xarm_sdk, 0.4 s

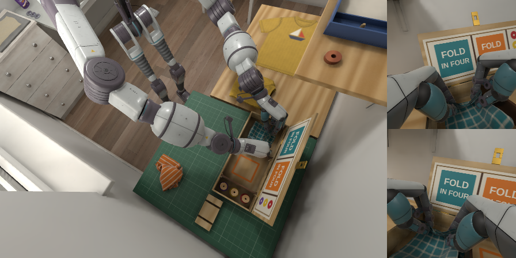R 948 34 839, 10 50 -86, 89 34 30, 0, tips 21 44 154, 25 64 155, 8 55 81. L 923 105 838, 41 -30 -86, -89 -34 -31, 0, tips 21 -48 153, 25 -67 155, 9 -55 82. Base. Camera 990 -231 1666, -36 9 -93, 63 76 -17
right.set_servo_cartesian([947.5, 34.3, 838.5, 160.6, -24.1, 119.2])
right.set_gripper_position(0)
right.move_thumb(20.7, 44.2, 154.2)
right.move_index(25.2, 63.8, 154.8)
right.move_middle(8.4, 55.5, 81.3)
left.set_servo_cartesian([922.8, 105.4, 838.0, -160.5, -23.7, -77.5])
left.set_gripper_position(0)
left.move_thumb(20.7, -48.1, 153.1)
left.move_index(24.7, -66.9, 155.0)
left.move_middle(8.9, -54.7, 81.9)
base.move(0.0, 0.0, 0.0)

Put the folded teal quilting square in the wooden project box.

right.set_gripper_position(81)
right.move_thumb(21.7, 36.3, 153.0)
right.move_index(23.4, 80.4, 154.9)
right.move_middle(8.4, 54.4, 92.8)
left.set_servo_cartesian([923.5, 105.9, 838.0, -160.5, -23.6, -77.5])
left.set_gripper_position(81)
left.move_thumb(21.3, -36.0, 153.1)
left.move_index(23.0, -80.0, 154.8)
left.move_middle(8.9, -55.7, 91.1)
base.move(-0.1, 0.0, 0.0)
